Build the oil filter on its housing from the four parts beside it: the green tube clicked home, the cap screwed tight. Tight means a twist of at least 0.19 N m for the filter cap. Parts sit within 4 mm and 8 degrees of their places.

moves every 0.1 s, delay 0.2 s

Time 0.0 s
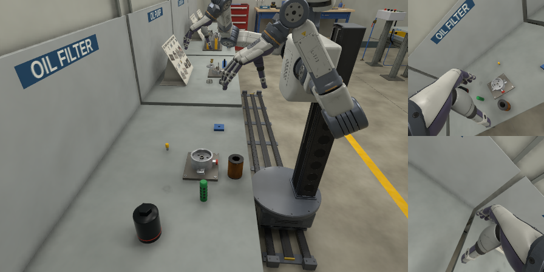C533 R490567551500600500400500508096t515488623i521606624m504606625r487607622l472604602e533567614 L529567426500600500600500492096t515512623i521394624m504394625r487393622l472396602e597584403

hold
R500498500 L500498500
R500494500e500494500 L500494500e500494500
R500488500e500487500 L500488500e500488500
R500481500e500481500 L500481500e500482500
R500476500e500477499 L500476500e500476500
R500471500e500473498 L500471500e500471500
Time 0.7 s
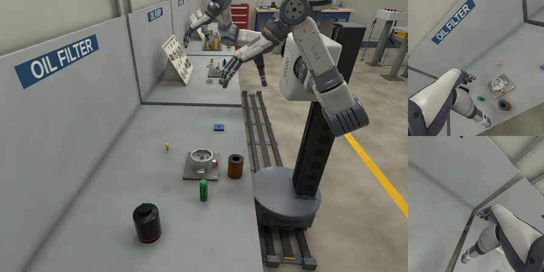C533 R490564551500600500400500508096t515488623i521606624m504606625r487607622l472604602e533562614 L529564426500600500600500492096t515512623i521394624m504394625r487393622l472396602e597580403

R500472500e500473499 L500472500e500472500
R500473500e500474500 L500473500e500473500
R500476500e500475500 L500476500e500476500
R500476500e500476500 L500476500e500476500
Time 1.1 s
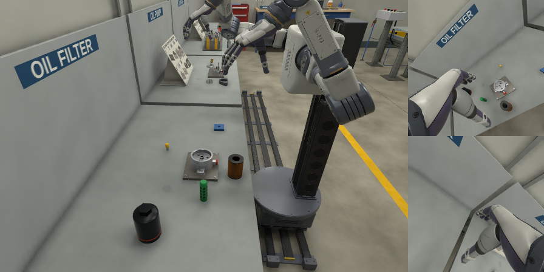C533 R490553551500600500400500508096t515488623i521606624m504606625r487607622l472604602e533552614 L529553426500600500600500492096t515512623i521394624m504394625r487393622l472396602e597568403

R500477500e500477500 L500477500e500477500
R500476500e500477500 L500476500e500476500
R500477500e500477500 L500477500e500477500
R500479500e500478501 L500479500e500479500
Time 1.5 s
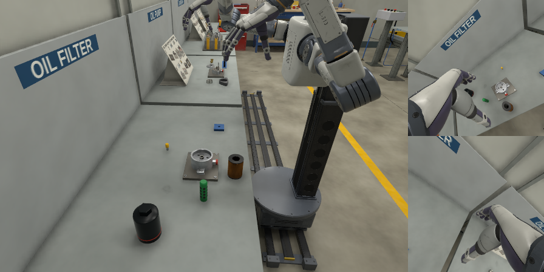C533 R490544551500600500400500508096t515488623i521606624m504606625r487607622l472604602e533545614 L529545426500600500600500492096t515512623i521394624m504394625r487393622l472396602e597561402

R500478500e500478500 L500478500e500478500
R500478500e500478500 L500478500e500478500
R500477500e500478500 L500477500e500477500
R500478500e500478500 L500478500e500478500
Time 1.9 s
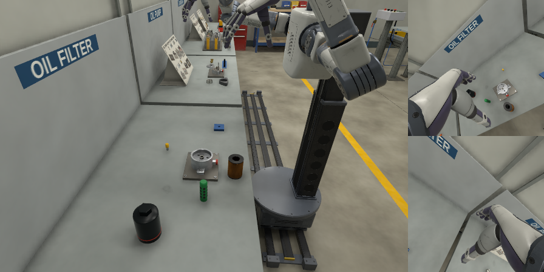C533 R490534551500600500400500508096t515488623i521606624m504606625r487607622l472604602e533534614 L529535426500600500600500492096t515512623i521394624m504394625r487393622l472396602e597550402

R500479500e500478501 L500479500e500479500
R500480500e500479501 L500480500e500480500
R500483500e500482502 L500483500e500484500
R500489500e500487501 L500488500e500489501
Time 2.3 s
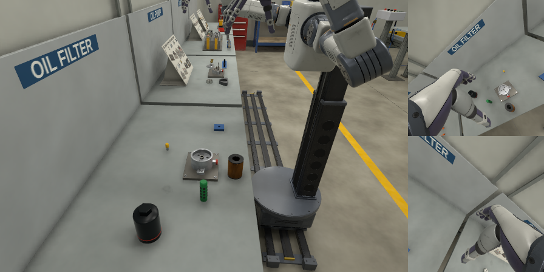C533 R490526551500600500400500508096t515488623i521606624m504606625r487607622l472604602e533525614 L529526426500600500600500492096t515512623i521394624m504394625r487393622l472396602e597542403

R500495500
hold
hold
hold
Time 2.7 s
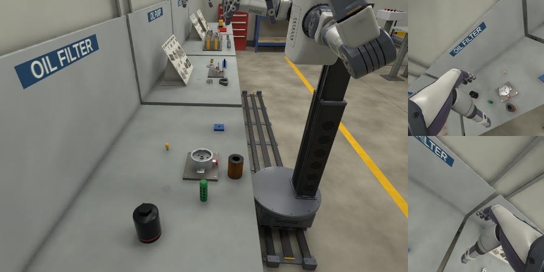C533 R490522551500600500400500508096t515488623i521606624m504606625r487607622l472604602e533522615 L529522426500600500600500492096t515512623i521394624m504394625r487393622l472396602e597539403

hold
B500501501
B500509505
B500523513
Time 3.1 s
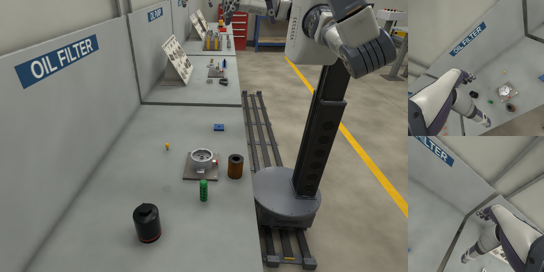C533 R490522551500600500400500508096t515488623i521606624m504606625r487607622l472604602e533522614 L529522426500600500600500493096t515512623i521394624m504394625r487393622l472396602e597539402

B500539522
B500551529
B502558533
B504559533
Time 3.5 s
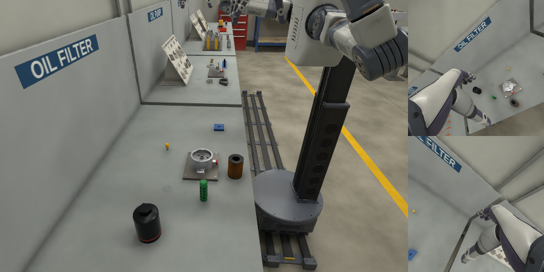C533 R489522530500600499400500502096t515488623i521606624m504606625r487607622l472604602e528522594 L535522407500600499600500498096t515512623i521394624m504394625r487393622l472396602e605539386

B504556531
B504547526
B504534520
B503519512
